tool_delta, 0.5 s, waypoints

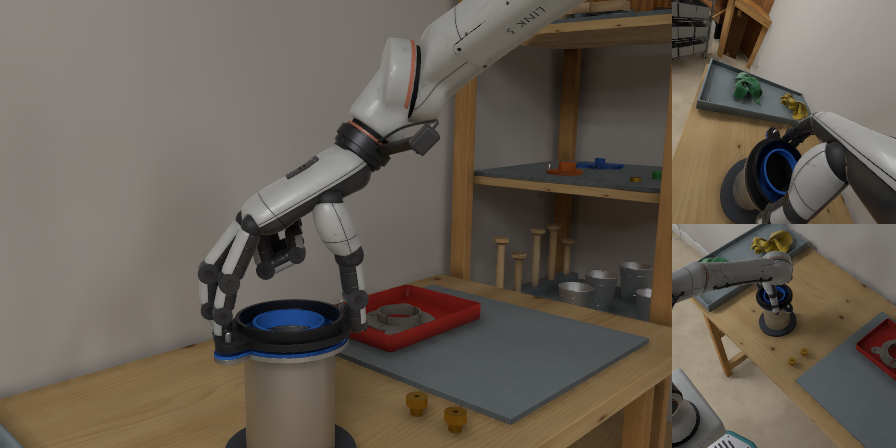R -49 238 710, -1 100 1, -99 -1 -15, 127, tips 21 -6 177, 34 142 178, 9 142 178, -14 61 79, -31 60 72. Base. Camera 404, 0 18 98, 100 0 0

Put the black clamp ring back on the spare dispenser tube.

R500499507500500500480t502547500i499472502m499475499r499500500l501500500 B500500500
